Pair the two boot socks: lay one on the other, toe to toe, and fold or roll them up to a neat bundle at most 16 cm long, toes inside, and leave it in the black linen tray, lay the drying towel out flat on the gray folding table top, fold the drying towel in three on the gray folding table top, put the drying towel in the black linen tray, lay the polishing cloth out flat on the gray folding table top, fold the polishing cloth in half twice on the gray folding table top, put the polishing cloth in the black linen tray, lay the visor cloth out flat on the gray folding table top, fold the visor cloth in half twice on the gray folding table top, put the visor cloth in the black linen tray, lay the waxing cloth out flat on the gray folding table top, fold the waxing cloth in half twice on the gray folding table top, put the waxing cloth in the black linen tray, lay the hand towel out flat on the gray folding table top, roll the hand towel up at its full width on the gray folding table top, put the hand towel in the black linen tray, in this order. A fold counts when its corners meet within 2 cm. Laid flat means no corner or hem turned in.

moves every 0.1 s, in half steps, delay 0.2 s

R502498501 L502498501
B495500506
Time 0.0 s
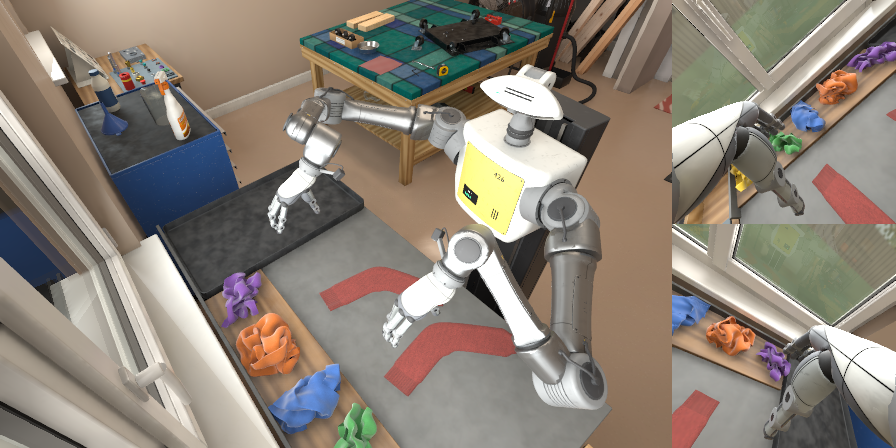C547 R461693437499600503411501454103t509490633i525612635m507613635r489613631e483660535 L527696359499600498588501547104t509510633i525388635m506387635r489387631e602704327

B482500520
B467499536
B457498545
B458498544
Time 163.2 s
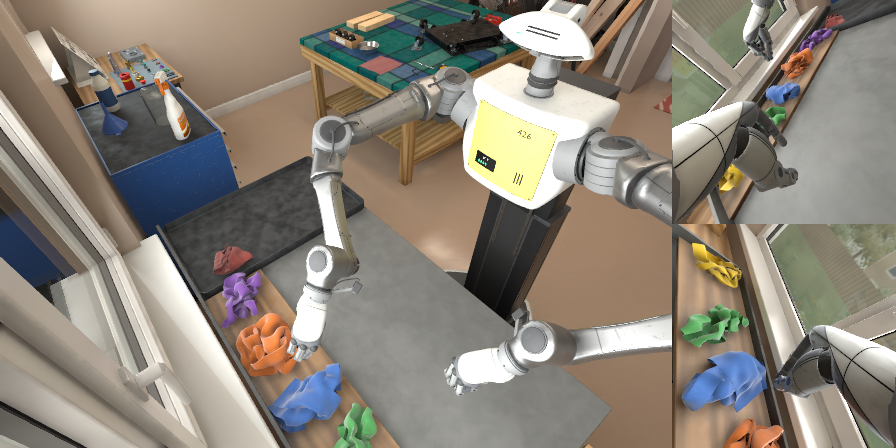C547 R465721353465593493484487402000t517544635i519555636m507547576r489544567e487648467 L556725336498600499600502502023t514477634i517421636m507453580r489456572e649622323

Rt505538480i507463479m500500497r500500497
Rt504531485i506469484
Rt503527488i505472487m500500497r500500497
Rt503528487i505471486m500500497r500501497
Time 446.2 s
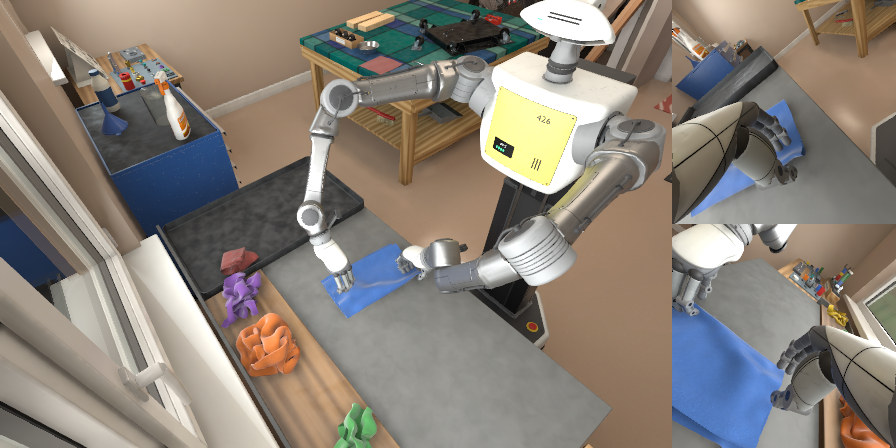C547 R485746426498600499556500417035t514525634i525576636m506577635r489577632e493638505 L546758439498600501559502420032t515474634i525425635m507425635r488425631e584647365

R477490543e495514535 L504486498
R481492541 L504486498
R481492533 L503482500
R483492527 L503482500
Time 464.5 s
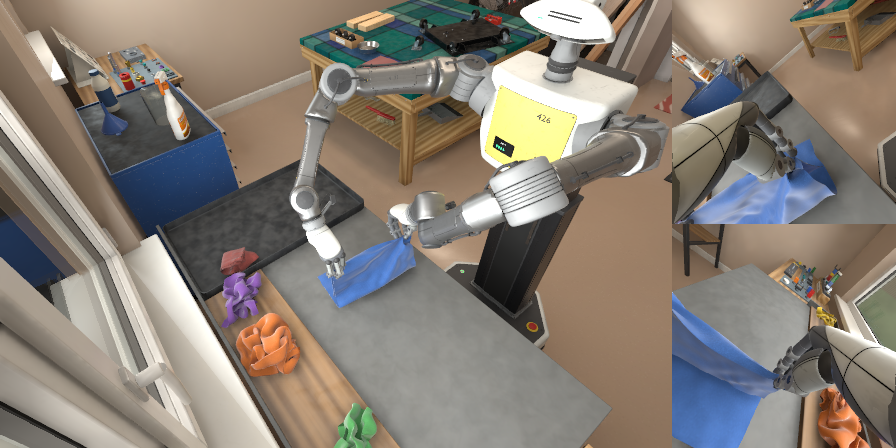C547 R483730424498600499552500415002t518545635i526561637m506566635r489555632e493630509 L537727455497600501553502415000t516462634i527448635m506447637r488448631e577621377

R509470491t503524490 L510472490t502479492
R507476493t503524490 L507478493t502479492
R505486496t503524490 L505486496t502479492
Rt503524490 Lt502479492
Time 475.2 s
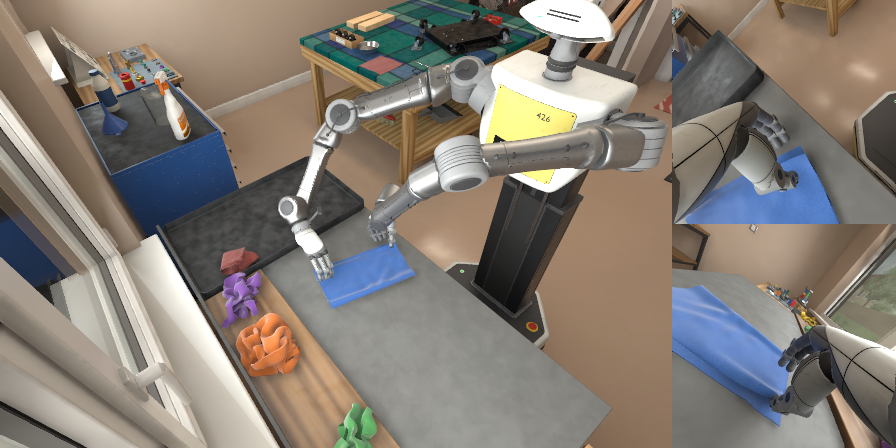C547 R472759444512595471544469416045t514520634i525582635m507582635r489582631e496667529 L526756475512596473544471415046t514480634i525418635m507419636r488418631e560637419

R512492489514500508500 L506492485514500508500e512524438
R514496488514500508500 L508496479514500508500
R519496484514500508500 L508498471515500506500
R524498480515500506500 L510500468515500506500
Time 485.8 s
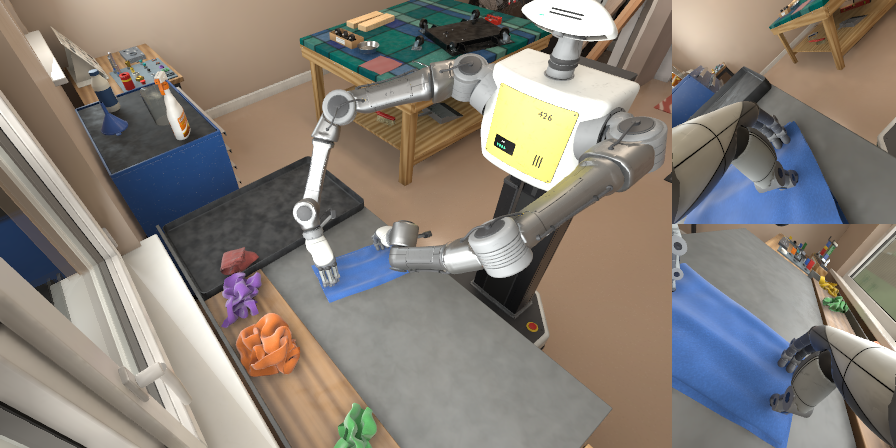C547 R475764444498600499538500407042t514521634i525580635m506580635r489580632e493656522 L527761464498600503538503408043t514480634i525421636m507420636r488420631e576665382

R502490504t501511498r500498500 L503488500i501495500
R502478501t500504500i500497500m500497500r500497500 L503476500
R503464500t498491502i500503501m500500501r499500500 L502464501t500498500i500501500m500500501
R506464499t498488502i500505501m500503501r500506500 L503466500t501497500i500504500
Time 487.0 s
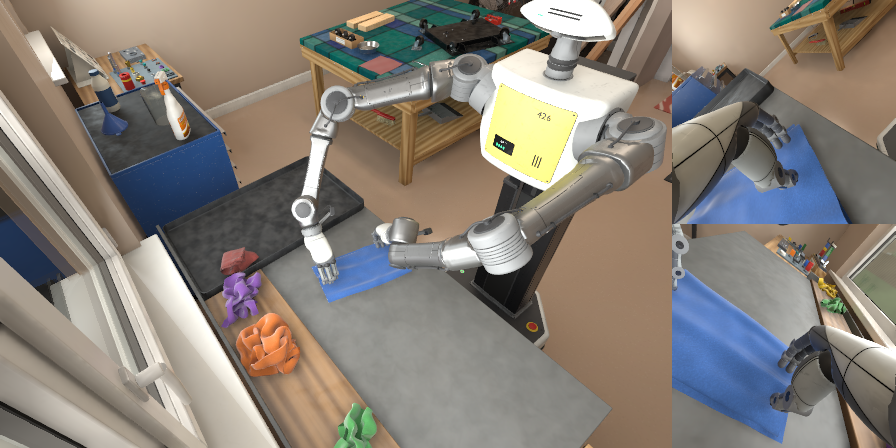C547 R475761444498600499538500407041t514522634i524579635m506579635r489581632e493653523 L527758464498600503538503408042t514479634i525420636m507420636r488419631e575661382

R499492512i500496500m500496500r500495500 L498496516502500501500t501495500i500505500m500505500r500504500
R498492516t500503499i500499500m500499500 L501492520t500496499i500503499m500502499r500504500
R497492518t501512497i500494499m500497499 L502492521502500501500t501489497i499507498m500504498
R497494518t500501500i500498500m500498500 L501494520502500501500t500499500i500501500m500501500r500501500
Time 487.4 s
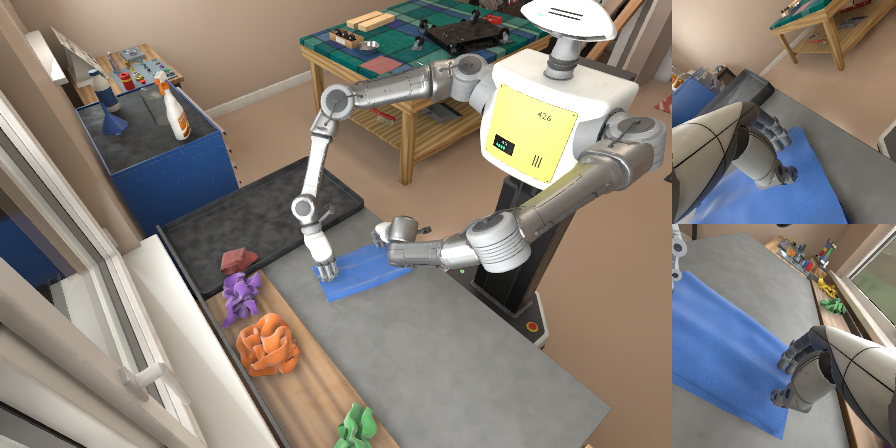C547 R475760445498600499538500407031t515528634i524575635m506575635r489575632e493652524 L527757466497600503538504408031t515474634i525426636m507426636r488424631e574661383

R496496517t500505499i500497499 L501498520t500496500i500502500m500502500r500501500
R494498515t499494502i500501501 L501500520502500501500t499504502i501497501m500498501
R491498516 L501500520m500499500
R490498518 L502500518502500501500
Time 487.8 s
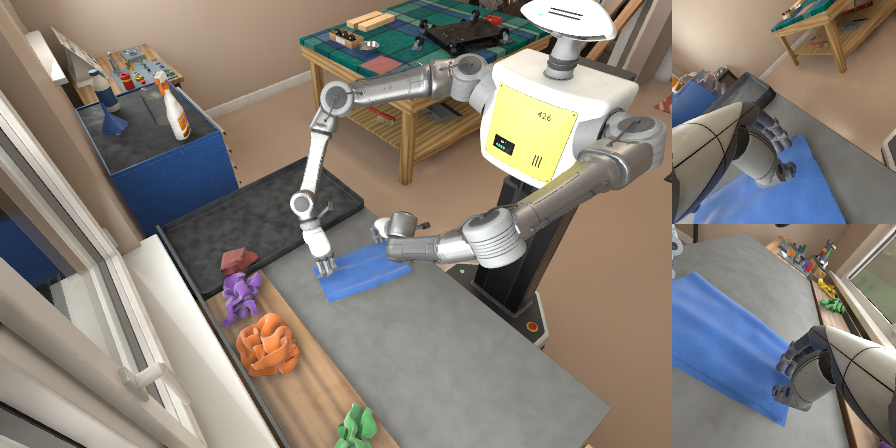C547 R473759449498600499538500407023t516533633i524571635m506573635r489574632e493651527 L526756470497600504538505408024t515469634i524429635m507428635r488426631e573660386

R490500518 L502502518i500499500
R490504518 L503504520
R496510512 L505508513
R499512504 L504512505
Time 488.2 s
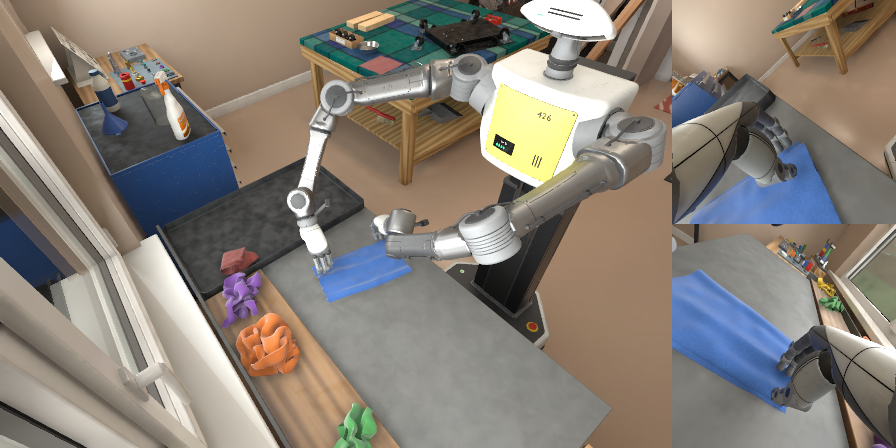C547 R471759453498600499538500407027t515529635i525572636m506573635r489574632e493652529 L526757474497600505538506408027t515471635i525428635m507428635r488427631e572661389

R503512500 L504514501
R503510500 L504512498
R504506501
hold
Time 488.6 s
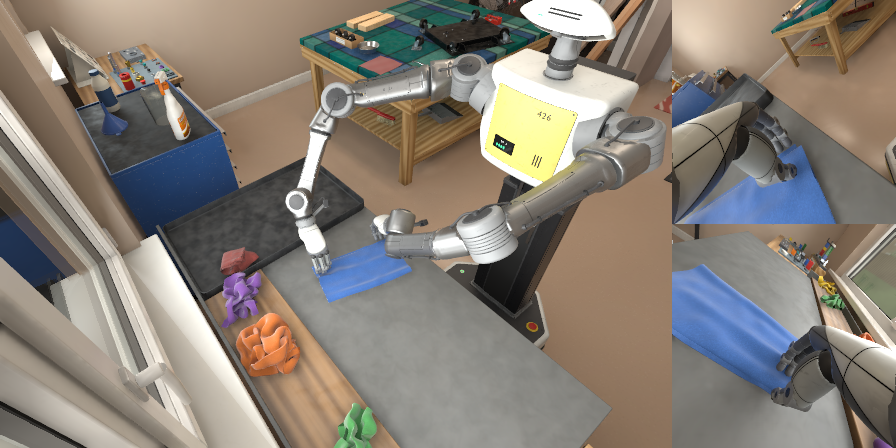C547 R470762454498600499538500407027t515529635i525572636m506573635r489574632e493654529 L526760476497600505538506408027t515471635i525427635m507428635r488427631e572664390

R503498500 Lt500501499
hold
hold
hold
hold
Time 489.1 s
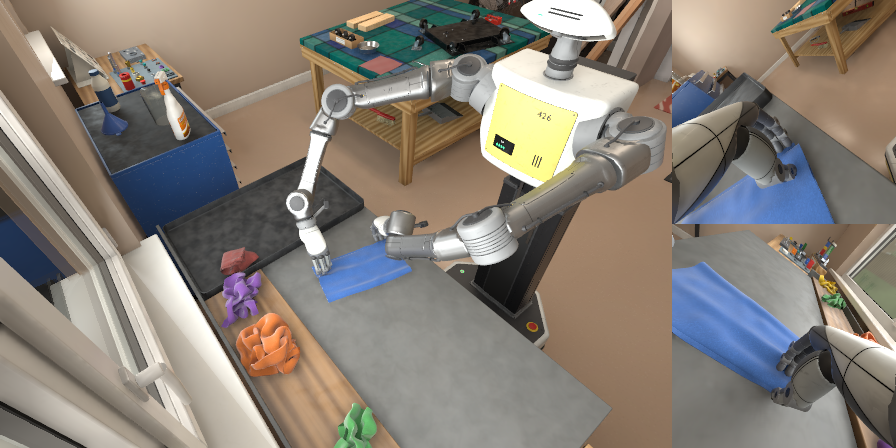C547 R470763454498600499538500407027t515529635i525572636m506573635r489574632e493655529 L526761476497600505538506408027t515471634i525427635m507428635r488427631e572665390

R503498500 L503500500
R503500500
R503502500 L503500500
L503500500t500500501
R502500501
L504500501t500501501
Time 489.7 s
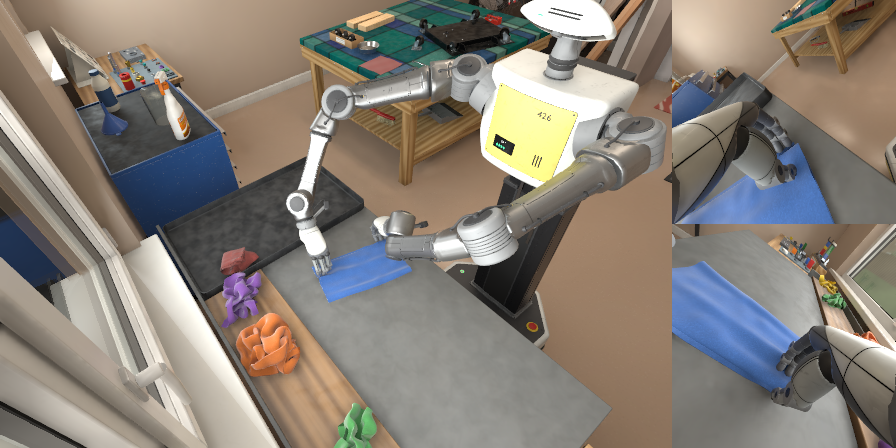C547 R470764454498600499538500407027t515529635i525572636m506573635r489574632e493655529 L526761476497600505538506408027t515471634i525427635m507428635r488427631e572665390

R503500500
hold
R503500500m500500501 L503502500
hold
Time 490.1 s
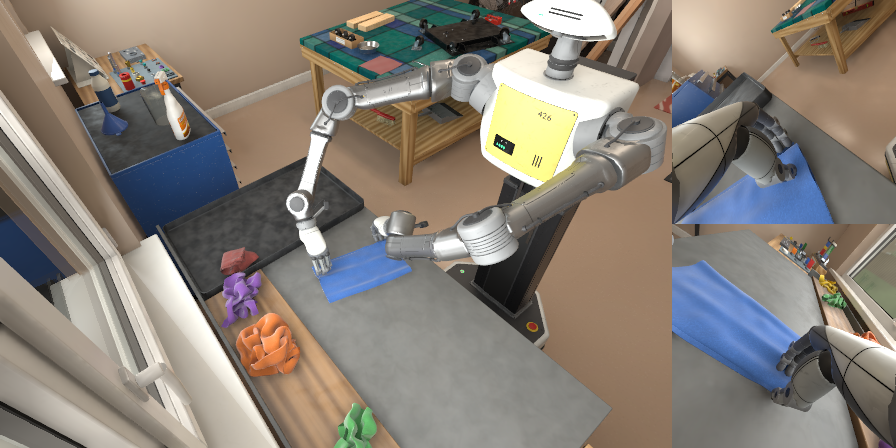C547 R470764454498600499538500407027t515529635i524572636m506573635r489574632e493656529 L526761476497600505538506408027t515471634i525427635m507428635r488427631e572665391

hold
Rt501505500i500496500m500498501r500496500 Lt501497500i500503500m500503500r500502500
R504500498t501506500i500494500m500495500r500494500 L504500498498500499500t501495500i500505500m500505500r500504500
Rt501506500i500494500m500495500r500494500 L505500496496500499500t501495500r500504500
R504500498t501506500i500494500m500494500r500494500 L504500498t501495500i500505500m500505500r500504500
R504500498t501505500i500494500m500495500r500494500 L504500498500500500500t501495500i500505500m500505500r500504500
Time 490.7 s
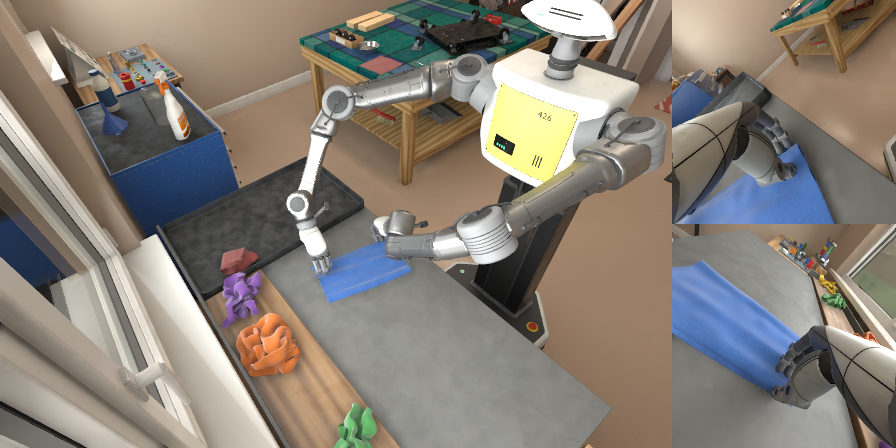C547 R470764454498600499538500407019t516534635i525568636m506569635r489569632e493656529 L526761476497600504538504408021t515468634i525431635m507431635r488430631e572664391

R505500496t501505500i500493500m500495500r500494500 L503498495t501495500i500505500m500505500r500504500
R505500496t501506500i500493500m500495500r500494500 L505500493t501494500i500506500m500506500r500504500
R505500496t501507499i500492499m500495500r500494500 L505500493t501494500i500506500m500506500r500504500
R505500496t501508499i500492499m500495500r500494499 Lt501494500i500506500m500506500r500504500
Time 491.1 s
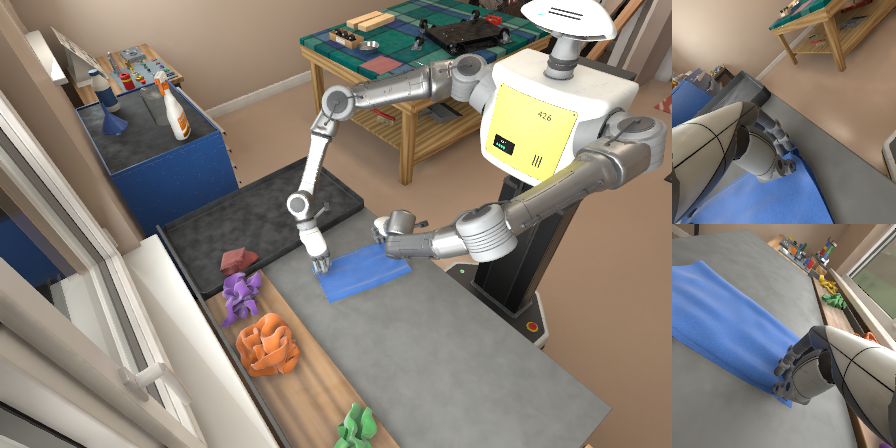C547 R470764453498600499538500407009t516537635i525561636m506564635r489562632e493656528 L526761475497600503538504408011t516464635i525436636m507436636r489434631e571663391

R505500496t501508499i500493498m500494499r500494499 L505500496t501494500i500506500m500506500r500504500
R505500496m500494500r500494500 L505500496t501493499i499507499m500507499r500504500
Rt501507500m500494500 L505500496t501492499i499508498m500507499r500504500
R505500496t501507499m500494499 L503500495t501491499m500507499r500505500
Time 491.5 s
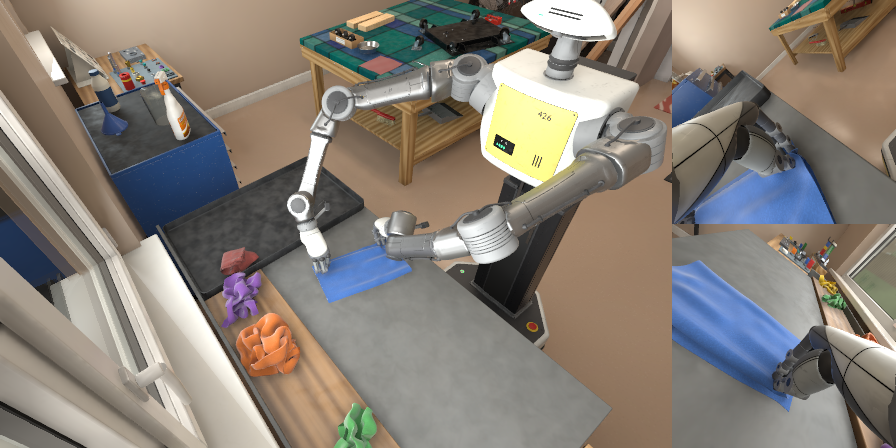C547 R470764452498600499538500407000t517543635i525553635m506558636r489554631e493656528 L527761474497600503538504408002t517459635i526441637m507442636r489439631e571663390

R505502496t501506498i499500500m500498499 L505500493t501492497i499506498m499503498r500507500
R505502496t501511496i499496499m500496498 Lt502486496i498509497m499505497r500506500
Rt502515495i498494498m500496498 Lt502484495i497511497m499506497
R504500498t502514495 Lt502484495
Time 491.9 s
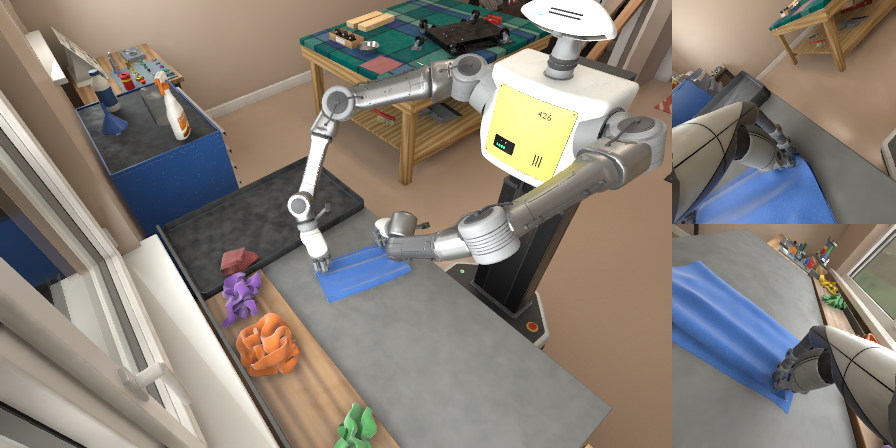C547 R471764452498600499538500407000t517544636i525554635m507555636r489551632e493656527 L527761473497600503538504408000t517458636i526443636m507444637r488446631e572663389

Rt501513496 Lt502484495
Rt501512496i498492497 Lt502484495
Rt501511496i498492497 Lt502483495
Rt501511496 Lt502483495
Rt501511496 Lt502483495
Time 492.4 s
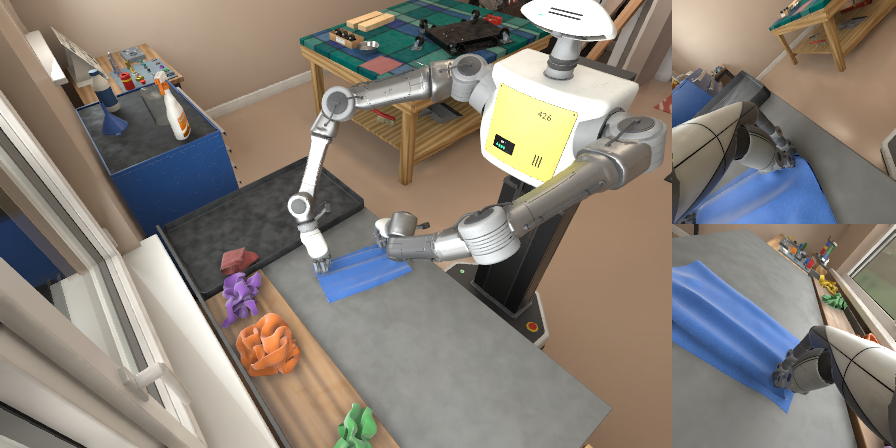C547 R471764451498600499538500407000t518547635i525555636m507553635r489551632e493656527 L527761473497600503538504408000t517458636i526444636m507445637r489448631e572663389

Rt501511496 Lt502483495
Rt501512496 Lt502483495m500506497
Rt501512496 Lt502483495
Rt501511496 Lt502483495
Rt501511496 Lt502483494
Rt501511496 Lt502483494
Rt501511496 Lt502483494
Rt502515494i497490496m499497498 Lt503479493i497511496m499507497
Rt502522491i496487495m499495498 Lt503472490i496515494m499509496
Rt502523490i496486494 Lt504471489m499509495
Rt502522491m500496498 Lt504471489
Rt502522491 Lt504471489
Rt502522491 Lt504472489
Rt502521491 Lt504472489
Rt502521491 Lt504472489
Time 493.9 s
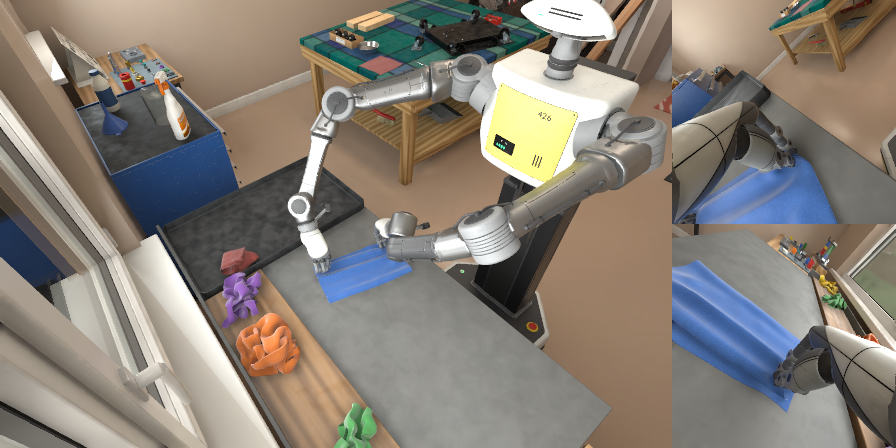C547 R471764451498600499538500407000t518549634i524556636m506550634r489551632e493656527 L527761473497600503538504408000t517458636i528446636m508445637r489448631e572663389

R503494500t502521491 Lt504472489
R503488500t502521491 Lt504472489
R501482498t502521491 Lt504472489
R501480498t502521491 Lt504472489
R503484500t502521491 Lt504472489
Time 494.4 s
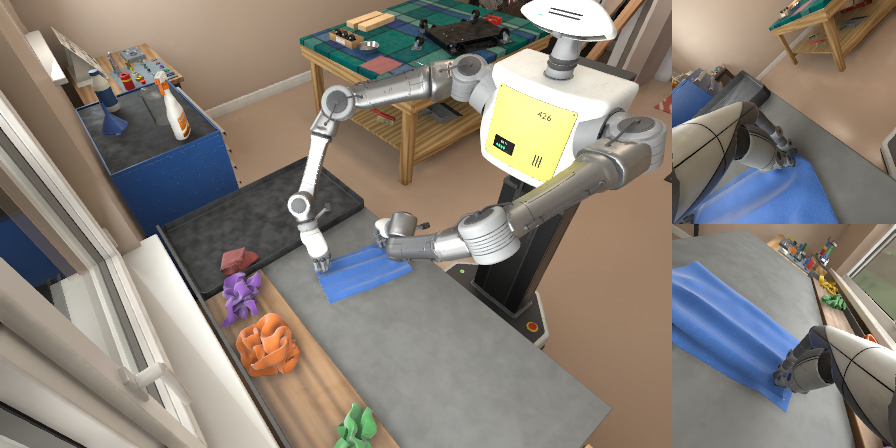C547 R471763451498600499538500407000t518549634i524556636m506550634r489551632e493655527 L527761473497600503538504408000t517458636i528446636m508445637r489448631e572663389

R502490501t502521491 Lt504472489
R502496501t502521491 Lt504472489
Rt502521491 Lt504472489
Rt502521491 Lt504472489
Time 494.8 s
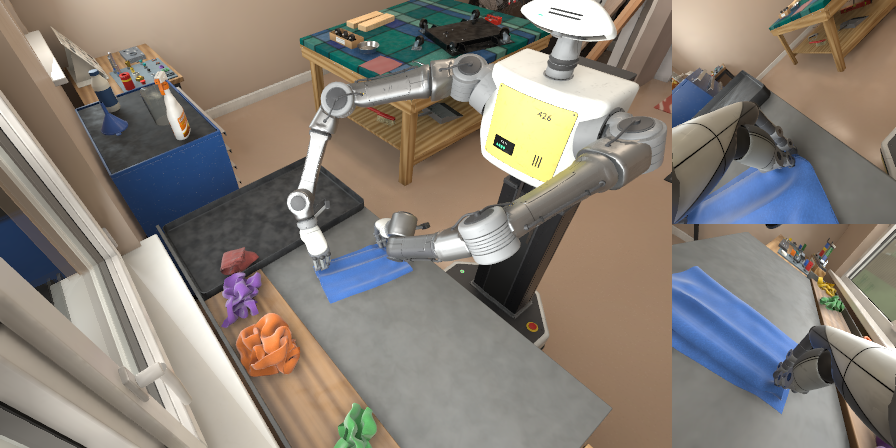C547 R471760451498600499538500407000t518549634i524556636m506550633r489551632e493653528 L527761473497600503538504408000t517458636i528446636m508445637r489449631e572663389

R503496500t501516493i498487495m500501500r500503500 L504498498t504472489
R502494501t499500498i500500499m500509501r499512501 L504494498t504472489
R498490503t497485500i501512500m501523504r500516500 L505488496t504472489
R495490507t497479500i501516500m500519502r500518501 L507480497t503472489
R495490507m500514501r500509499 L505476496t503472489
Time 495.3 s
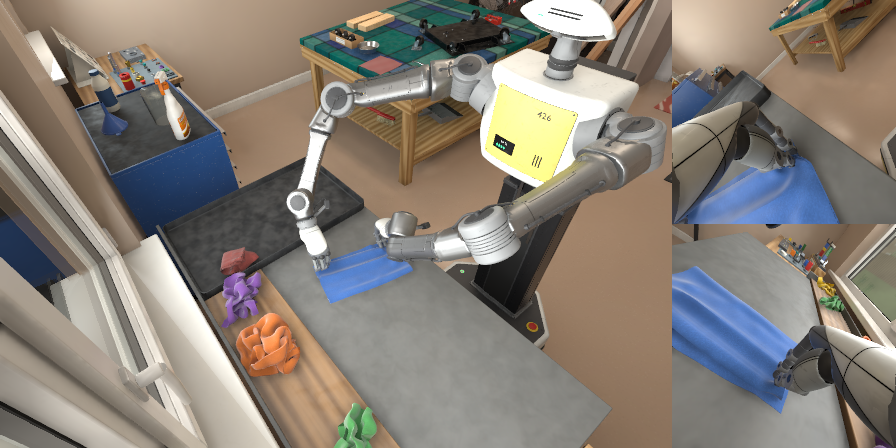C547 R471760451498600499538500407000t518548634i525557636m506554634r489558632e493652528 L527760473497600503538504408000t517458636i528446636m508445636r489449631e572662389

R497492505i500508499m500505499r500507499 L503474495t503472489
R498494503r500504499 L503474495t503472489
R498496503 L503476495t503472489
R498498503t500499500m500501500 L505476493t503472489
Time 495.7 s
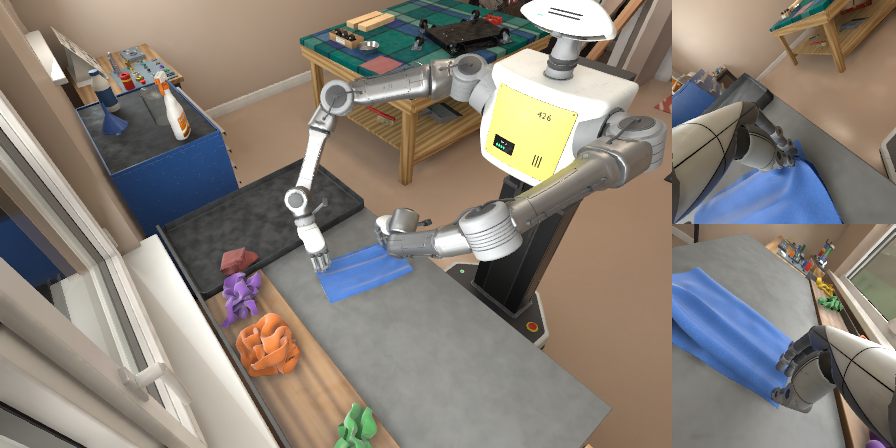C547 R469758453498600499538500407027t515529634i525573636m507573635r489572631e493651529 L528755472497600503538504408000t517458636i528446636m508445636r489449631e571658388

R498498503 L504478491t503472489
R500498503 L504478491t503472489
R500498503 L504478491t503472489
L504480491t503472489
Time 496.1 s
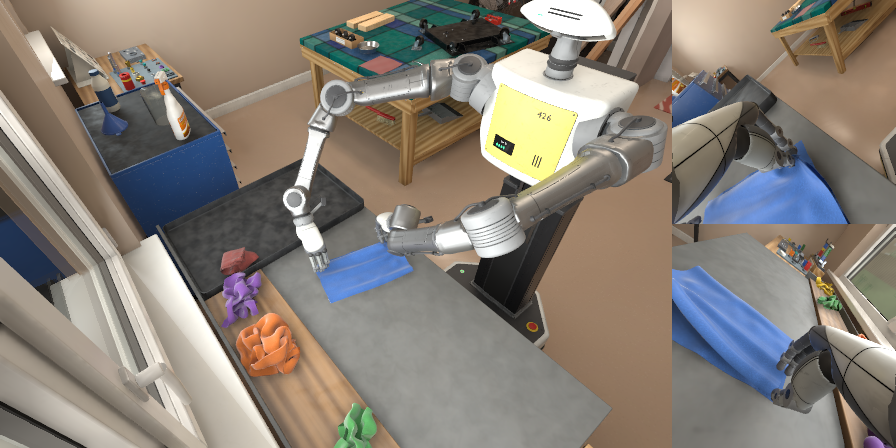C547 R468758453498600499538500407029t515528634i525573635m507574635r489574631e493651529 L528751470497600503538504408000t517458636i528446636m508445636r489449631e571653386

R502500501 L506484492t503472489
Lt503472489
Lt503472489
L503498500t503472489
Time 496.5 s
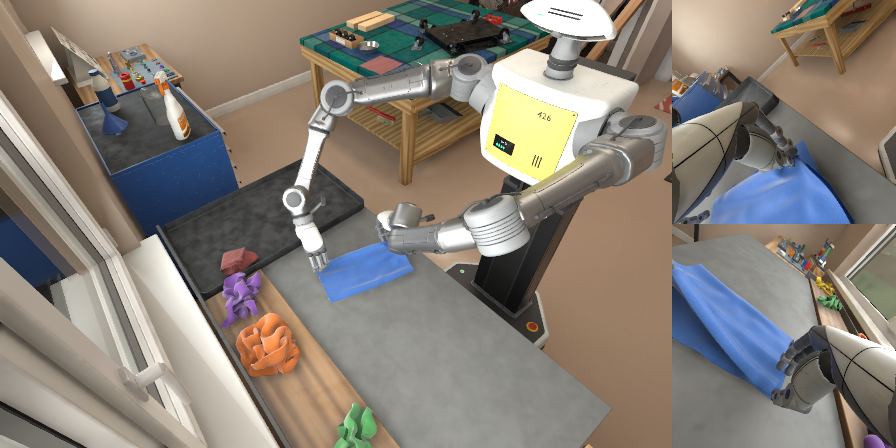C547 R468759454498600499538500407029t515528634i525573635m507574635r489574631e493652529 L529747469497600503538504408000t517458636i528446636m508445636r489449631e572649384

Lt503472489
Lt503472489
R506496502 L502494497t503472489
R509496501 L502490497t503472489
R513496502 L503482495t503472489
R516496502 L503478492t503472489
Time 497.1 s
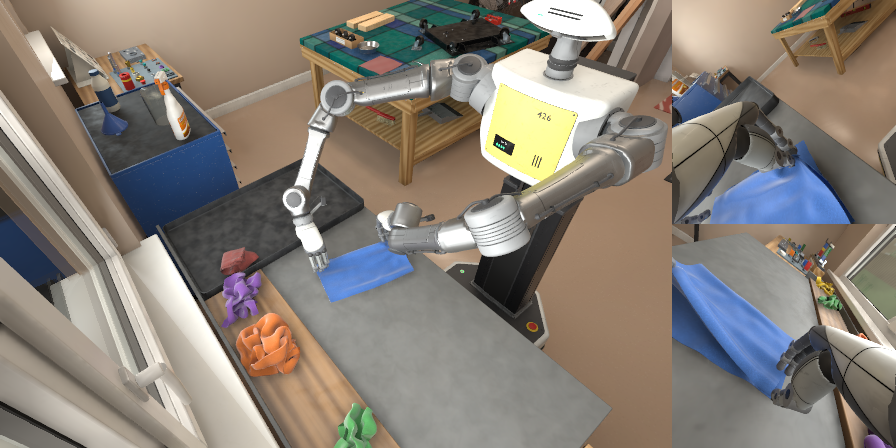C547 R468759454498600499538500407029t515528634i525573635m507574635r489574631e493652529 L529747468497600503538504408000t517458636i528446636m508445636r489449631e572649383

R517494504 L504474491t503472489
R517494504 L502472490t503472489
R517494504 L502472490t503472489
R515494503 L504474491t503472489
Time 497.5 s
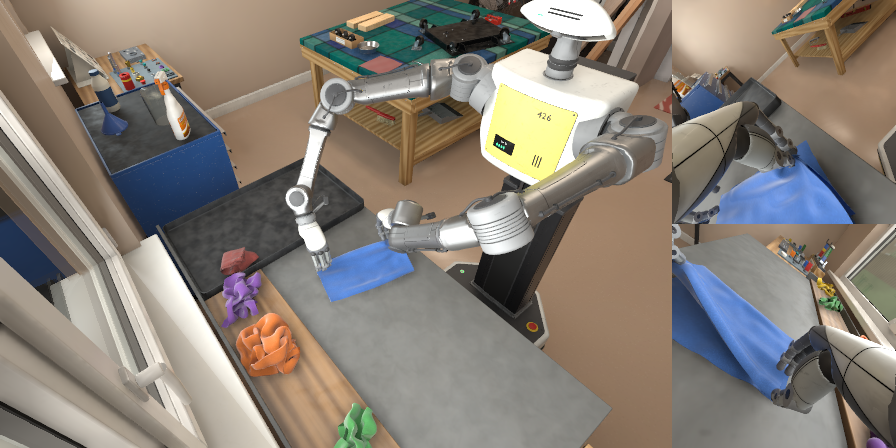C547 R470758454498600499538500407029t515528634i525573635m507574635r489574631e493651531 L529743467497600503538504408000t517458636i528446636m508445636r489449631e572645382

R515494503 L504476491t503472489
R515494503 L503474492t503472489
R515494503 L503472492t503472489
R515492503 L502472490t503472489
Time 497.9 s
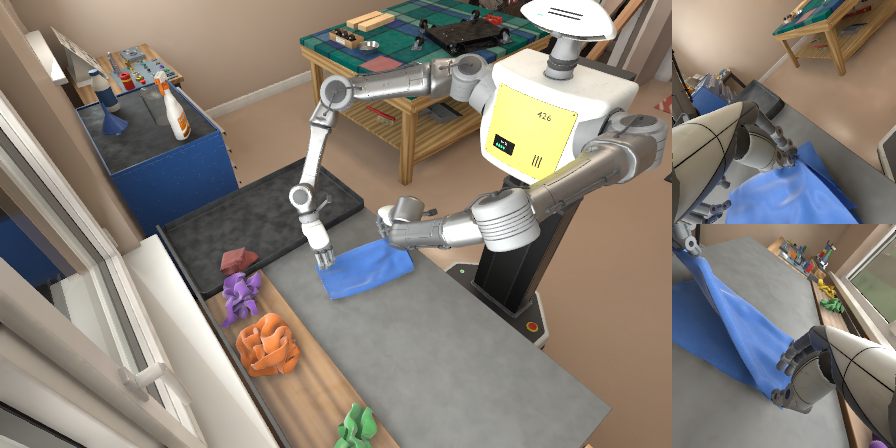C547 R473758455498600499538500407029t515528634i525573635m507574635r489574631e493649533 L529738465497600503538504408000t517458636i528446636m508445636r489449631e573641380

R515492503 L502472490t503472489
R513494502 L503472492t503472489
R512494501 L503476495t503472489
L503482495t503472489
